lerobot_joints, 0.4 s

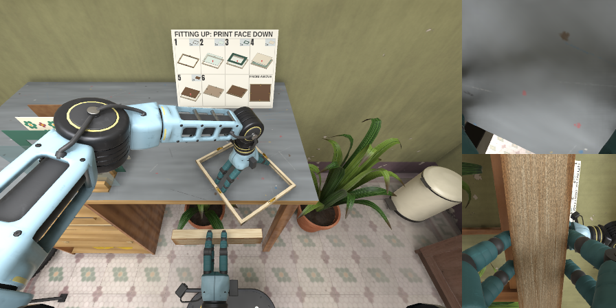R joints -11 10 -81 91 -100 -83 101, 279 36 869, 100 0 -1, 1 0 100, 47, tips 18 -31 131, 19 32 131, -19 32 131, -19 -31 130. L joints 88 0 -112 67 -84 69 11, 485 -38 874, 0 0 -100, 57 -82 0, 112, tips 19 91 115, 19 -87 119, -19 -87 119, -19 91 115. Torso joints 737. Base. Head 0 51. Camera 128 0 1430, 62 0 -78, 0 -100 0
{"right_j1.pos": -10.8, "right_j2.pos": 9.8, "right_j3.pos": -80.8, "right_j4.pos": 90.5, "right_j5.pos": -100.4, "right_j6.pos": -82.7, "right_j7.pos": 101.0, "right_grip.pos": 42, "right_thumb_x.pos": 18.0, "right_thumb_y.pos": -31.4, "right_thumb_z.pos": 130.6, "right_index_x.pos": 18.6, "right_index_y.pos": 32.1, "right_index_z.pos": 130.9, "right_middle_x.pos": -18.6, "right_middle_y.pos": 32.3, "right_middle_z.pos": 130.8, "right_ring_x.pos": -18.6, "right_ring_y.pos": -31.3, "right_ring_z.pos": 130.4, "left_j1.pos": 87.6, "left_j2.pos": 0.3, "left_j3.pos": -112.1, "left_j4.pos": 67.5, "left_j5.pos": -83.6, "left_j6.pos": 68.7, "left_j7.pos": 11.2, "left_grip.pos": 100, "left_thumb_x.pos": 19.2, "left_thumb_y.pos": 91.3, "left_thumb_z.pos": 115.4, "left_index_x.pos": 18.6, "left_index_y.pos": -86.7, "left_index_z.pos": 118.6, "left_middle_x.pos": -18.6, "left_middle_y.pos": -86.9, "left_middle_z.pos": 118.5, "left_ring_x.pos": -18.6, "left_ring_y.pos": 91.3, "left_ring_z.pos": 115.3, "t1.pos": 736.6, "forward.pos": 0.0, "left.pos": 0.0, "turn_left.pos": 0.0, "pan.pos": -0.1, "tilt.pos": 51.5}

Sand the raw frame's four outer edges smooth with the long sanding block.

{"right_j1.pos": -8.7, "right_j2.pos": 9.3, "right_j3.pos": -79.2, "right_j4.pos": 89.9, "right_j5.pos": -98.9, "right_j6.pos": -80.8, "right_j7.pos": 101.2, "right_grip.pos": 29, "right_thumb_x.pos": 17.9, "right_thumb_y.pos": -9.3, "right_thumb_z.pos": 124.6, "right_index_x.pos": 19.6, "right_index_y.pos": -2.8, "right_index_z.pos": 117.9, "right_middle_x.pos": -17.6, "right_middle_y.pos": -2.7, "right_middle_z.pos": 118.7, "right_ring_x.pos": -17.6, "right_ring_y.pos": 2.7, "right_ring_z.pos": 118.4, "left_j1.pos": 88.2, "left_j2.pos": 0.0, "left_j3.pos": -113.1, "left_j4.pos": 67.3, "left_j5.pos": -82.5, "left_j6.pos": 68.0, "left_j7.pos": 64.1, "left_grip.pos": 100, "left_thumb_x.pos": 21.4, "left_thumb_y.pos": 114.3, "left_thumb_z.pos": 83.6, "left_index_x.pos": 18.6, "left_index_y.pos": -117.9, "left_index_z.pos": 71.5, "left_middle_x.pos": -18.6, "left_middle_y.pos": -118.0, "left_middle_z.pos": 71.6, "left_ring_x.pos": -18.6, "left_ring_y.pos": 116.9, "left_ring_z.pos": 73.6, "t1.pos": 736.7, "forward.pos": 0.0, "left.pos": 0.0, "turn_left.pos": 0.0, "pan.pos": -0.3, "tilt.pos": 51.3}
